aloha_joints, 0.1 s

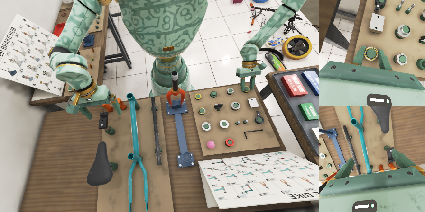R joints 53 47 -34 112 108 -135 91, 503 -292 293, 26 0 -97, 1 -100 0, 110. L joints 59 76 -123 110 -21 -46 137, 340 413 26, 64 1 -77, 1 -100 0, 39. Torso joints 322. Base. Camera 746 -36 787, -44 -7 -90, 10 99 -13
[1.028, 1.321, -2.142, 1.916, -0.360, -0.811, 2.393, 0.35, 0.930, 0.818, -0.598, 1.955, 1.879, -2.360, 1.593, 1.00, 0.322, 0.000, 0.000, 0.000]

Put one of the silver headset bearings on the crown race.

[1.036, 1.334, -2.142, 1.933, -0.351, -0.810, 2.377, 0.26, 0.930, 0.818, -0.598, 1.955, 1.879, -2.360, 1.593, 1.00, 0.322, 0.000, 0.000, 0.000]
